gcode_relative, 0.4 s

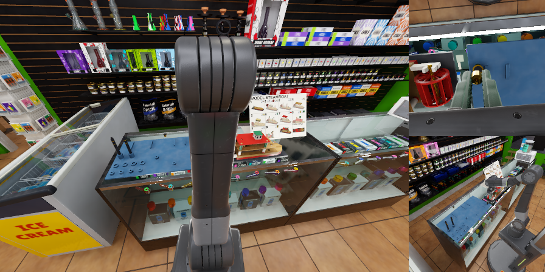R 448 -11 125, 0 0 -100, -22 97 1, 13. Head 4 36. Camera -82 6 579, 81 6 -59, 7 -100 0

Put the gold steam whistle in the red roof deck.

G91 G1 X43.6 Y-77.7 Z26.9 A0.0 B0.0 C0.0 S6.8
